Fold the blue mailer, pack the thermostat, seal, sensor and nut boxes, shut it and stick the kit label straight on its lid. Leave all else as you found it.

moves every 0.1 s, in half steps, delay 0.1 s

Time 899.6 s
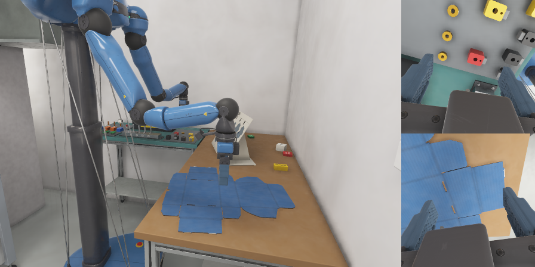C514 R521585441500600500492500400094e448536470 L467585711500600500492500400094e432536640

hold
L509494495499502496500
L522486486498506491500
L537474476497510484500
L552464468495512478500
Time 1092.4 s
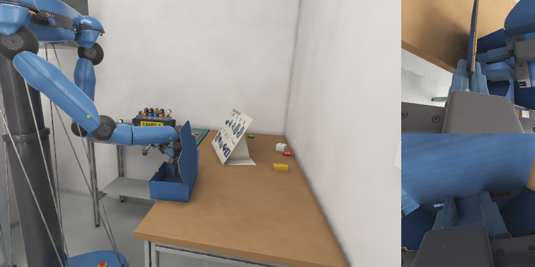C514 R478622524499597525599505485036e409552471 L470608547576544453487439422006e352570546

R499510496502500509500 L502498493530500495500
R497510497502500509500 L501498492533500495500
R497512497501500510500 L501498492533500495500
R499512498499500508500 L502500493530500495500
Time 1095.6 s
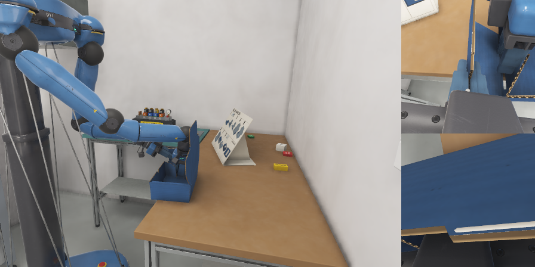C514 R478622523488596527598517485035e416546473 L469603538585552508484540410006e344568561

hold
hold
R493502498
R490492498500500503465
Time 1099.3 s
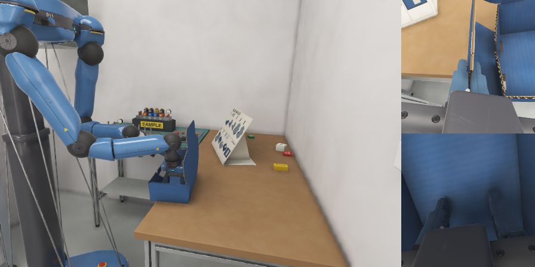C514 R476622490503597524599500485056e397563455 L468602535585551509484542411006e345569562

L499486480
L499486480506500500500
L497488481507500499500
L496488480507500499500
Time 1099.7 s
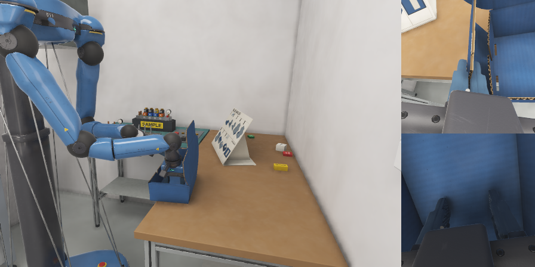C514 R475622490503597524599500485056e397563455 L468599531586551511485545412006e348569563

L497490479507500499500
L499494477510500499500
L499496477510500499500
L497496479509502498500
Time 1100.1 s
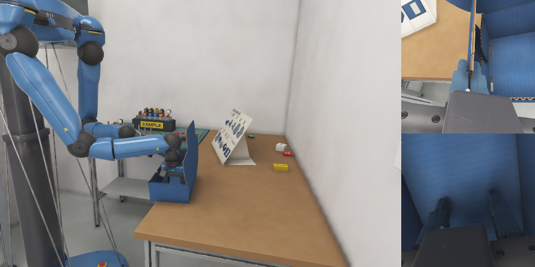C514 R475622490503597524599500485056e397563455 L467598526586549515485551415006e351570564

L496494480509502498500
L496494480509500498500
hold
hold
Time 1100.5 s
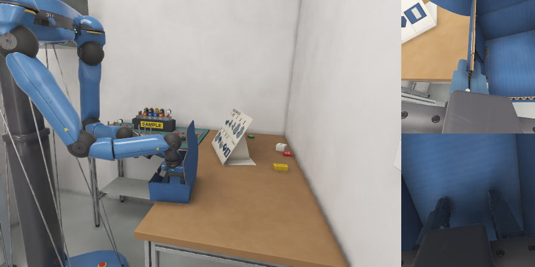C514 R475622490503597524599500485056e397563455 L466598522586548518486556418006e355570563

L499496498502502499500
hold
hold
L500498497502502499518
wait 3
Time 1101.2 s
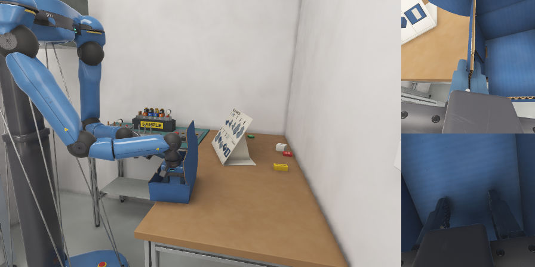C514 R476623490503597524599500485056e397563455 L466598522586547518486556419012e355570563

L502502499500500500500
hold
L497498503500500500507
L485492510
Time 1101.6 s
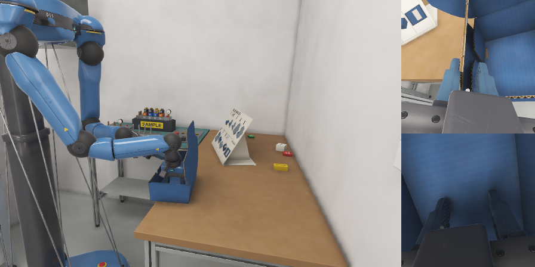C514 R476623490503597524599500485056e397563455 L466597522586547518486556419024e355570564

L470488520497500505503
L456492535489500515500
L460498545481498521505
L481504548478498524500
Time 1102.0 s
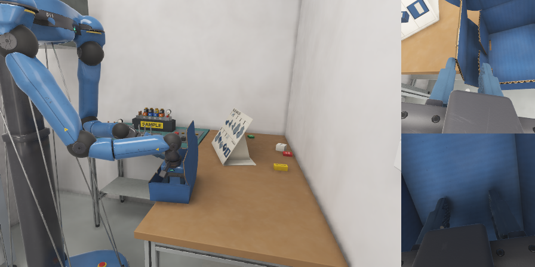C514 R476623490503597524599500485056e397563455 L459595527584552516483552417034e349568568

L499506548478500524505
L505506549478498524500
L505508549478498524505
L503506550477498525500
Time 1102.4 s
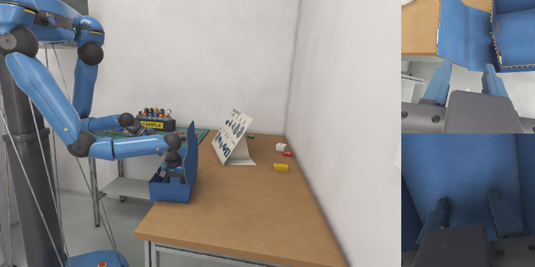C514 R476623490503597524599500485056e397563455 L457596538573568506476534409044e341567563

L502504548477498525506
L501506547480500525500
L504508544480500525507
L510508536478498524500
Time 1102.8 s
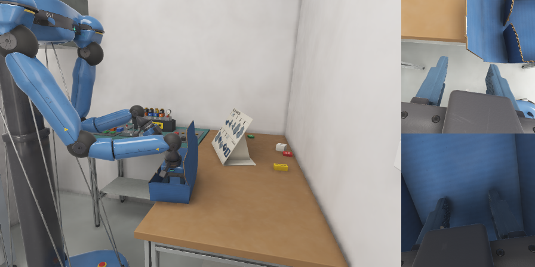C514 R476623490504597524599500485056e397563455 L457597549559581494472513405055e345569552

L518510527478498524507
L525510523480500525500
L528510523478500527508
L527510525477498525500
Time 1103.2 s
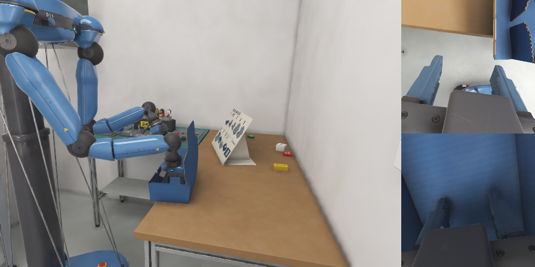C514 R476623490504597524599500485056e397563455 L460599555543588480472492404069e360572550

L525512523478498524507
L524512522480498525500
L530510516480498525504
L541508504478500524500
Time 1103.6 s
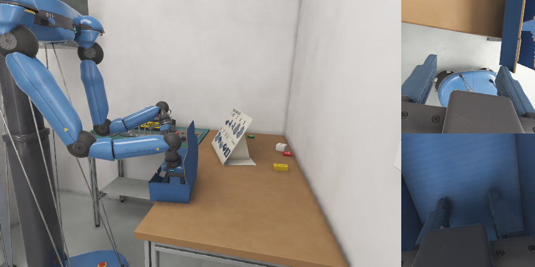C514 R476623490504597524599500485056e397563455 L465602561526590465477470407084e378572555

L549510492478500524504
L551512485480498525500
L549510484481498524500
L539508487486500517500
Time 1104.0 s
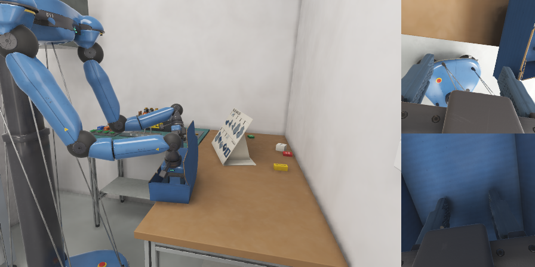C514 R476623490504597524599500485056e397563455 L474604560510586450485452414092e395567562

L528504492491500511500
L515502495
hold
L502502499500500500500
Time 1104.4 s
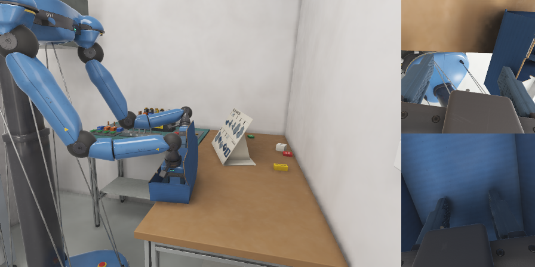C514 R476623490503597524599500485056e397563455 L480605558502582443490444418092e405563565

hold
L503500500
hold
hold
L503502500
hold
L503502500
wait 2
R500512500500500503500 L502502487
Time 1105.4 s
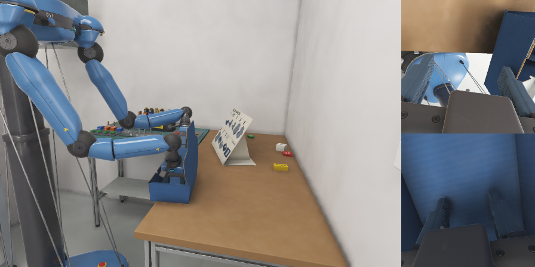C514 R476623490504597524599500485056e397563455 L480605558502582443490444418092e405563565

R500510500502500506500 L502502477497500500500
R500510500501502507500 L501502473
R500510500501500507500 L500502476
R499510498501500507500 L499500472
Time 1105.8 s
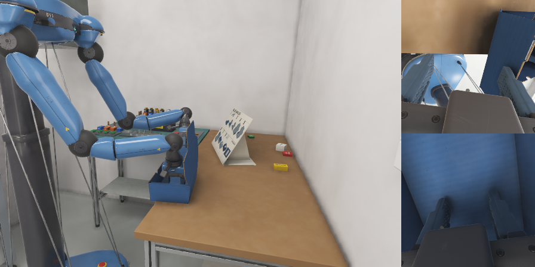C514 R476622490501597524599503485056e398563455 L480605553502582442490443419092e404564563

L497500466
L498498464
L498494464
L500496463
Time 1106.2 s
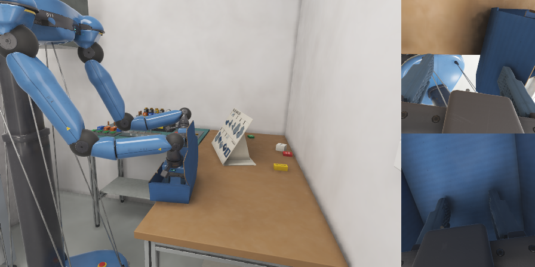C514 R476622490500597525599504485056e399562455 L479604546502582442490443419092e402565561

L500500460
L497504460
L494506460
L494508463
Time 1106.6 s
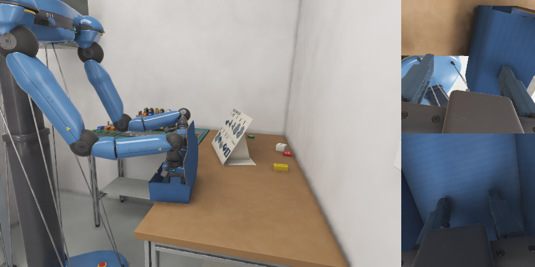C514 R476622490500597525599504485056e399562455 L479604538502582442490443419092e400566558

L496510464500500500490
L498510467
L499508469500500500477
L499498469
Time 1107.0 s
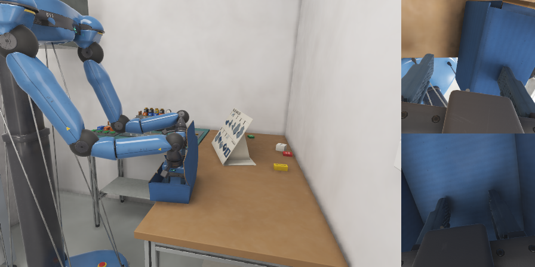C514 R476622490500597525599504485056e399562455 L477605530502581442490442419090e398567556

L499490469500500500475
L499488469
L499488469501500502505
L499486469
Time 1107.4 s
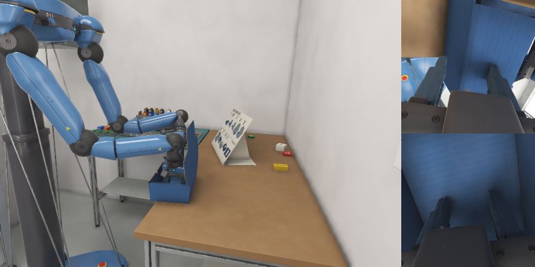C514 R476622490500597525599504485056e399562455 L477603524502581442490442419058e397567554

L499488469502500499507
L499500477502500499500
L501514486503500500500
L502522490506500500500
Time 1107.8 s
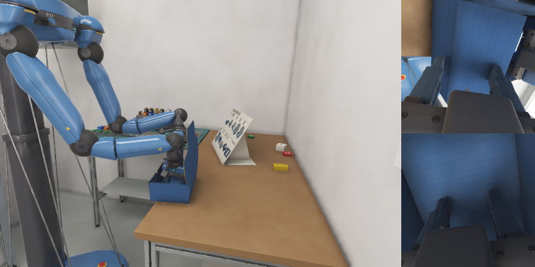C514 R476622490500597525599504485056e399562455 L476602518502582443490443418065e396568552

L502520493507500499500
L502512496507500499500
L502506499
hold
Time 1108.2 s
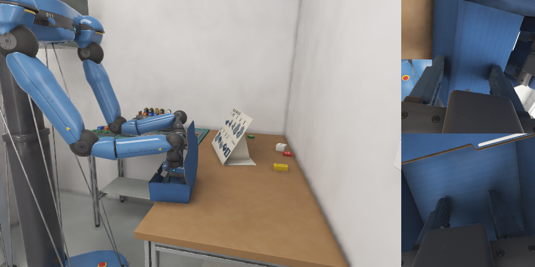C514 R476622490500597525599504485056e399562455 L476605517503584446490447416065e396568551

hold
L501512502510500499495
L500520500519500497491
L502522499521502497500
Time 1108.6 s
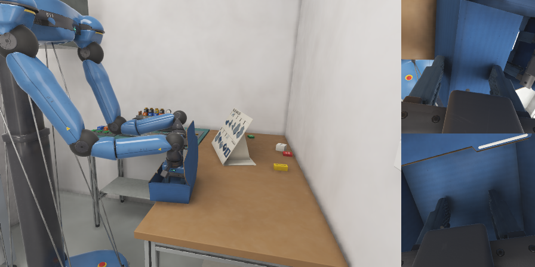C514 R476622490500597525599504485056e399562455 L476606517503587450490451413065e396568551

L501520502523502499485
L503518503523500499500
L503518500521500497494
L503518500521500497500
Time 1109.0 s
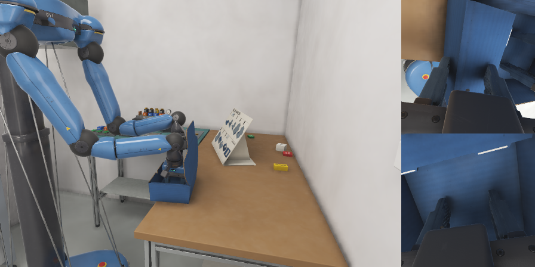C514 R476622490500597525599504485056e399562455 L476610518505594466489466406047e395568549

L503516500521500497500
L503516503521500497500
L502516506521500497500
L501516504521500497500
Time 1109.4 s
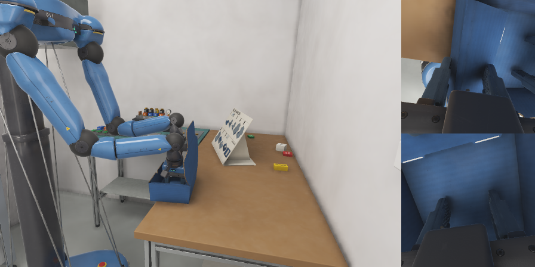C514 R476622490500597525599504485056e399562455 L476613518507598481488482402046e395568546

L503518503521500497503
L503522503520500499500
L501526502520500499500
L502528506519500497500
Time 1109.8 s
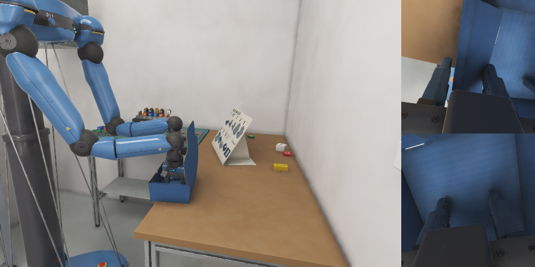C514 R476622490500597525599504485056e399562455 L476617519508600497488498401046e395568544

L504524507517500498496
L504516505511500498500
L504506502504500499500
hold
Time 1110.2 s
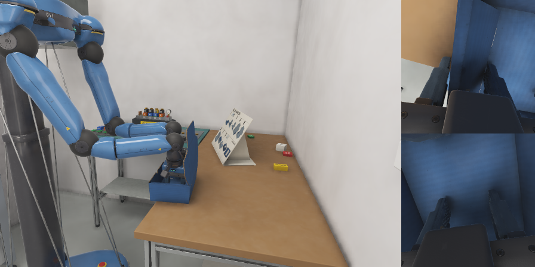C514 R476622490500597525599504485056e399562455 L476621520510599507488508401049e395567542

hold
hold
hold
L503500503503500500485
L504498507504500499479
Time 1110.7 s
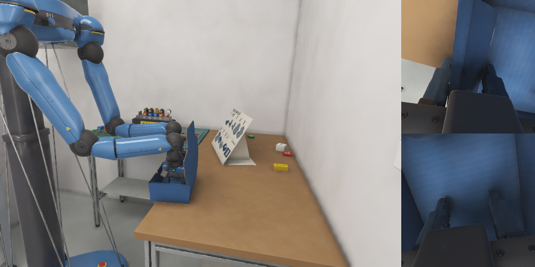C514 R476622490500597525599504485056e399562455 L476621520510599507488508401039e395567542

L502498506
L502502506506502500490
L502500506
L503500503507500499490
